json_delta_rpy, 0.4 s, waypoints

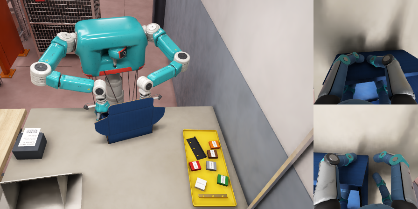R 449 -147 27, 14 0 -99, -71 70 -10, 48, tips 0 -32 122, 28 0 121, 0 29 121, -38 0 122. L 500 87 42, 16 1 -99, 68 73 12, 10, tips 0 12 121, 13 0 122, 0 -11 122, -12 0 122. Base. Camera 1393 -240 1061, -66 29 -70, 34 94 7

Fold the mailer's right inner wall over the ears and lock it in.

{"right": {"position": {"x": 1.7, "y": -4.5, "z": -3.3}, "rotation": {"roll": 0.0, "pitch": 0.1, "yaw": 0.1}, "grip": 0.21, "thumb": {"thumb_x": 0.0, "thumb_y": 10.4, "thumb_z": -1.3}, "index": {"index_x": -11.0, "index_y": 0.0, "index_z": -2.4}, "middle": {"middle_x": 0.0, "middle_y": -11.8, "middle_z": -2.4}, "ring": {"ring_x": 15.0, "ring_y": 0.0, "ring_z": -2.0}}, "left": {"position": {"x": -0.4, "y": 1.4, "z": -15.3}, "rotation": {"roll": 0.5, "pitch": 0.5, "yaw": 0.1}, "grip": 0.00, "thumb": {"thumb_x": 0.0, "thumb_y": -24.5, "thumb_z": -18.7}, "index": {"index_x": -35.2, "index_y": 0.0, "index_z": -30.2}, "middle": {"middle_x": 0.0, "middle_y": 35.7, "middle_z": -32.2}, "ring": {"ring_x": 34.9, "ring_y": 0.0, "ring_z": -31.2}}}
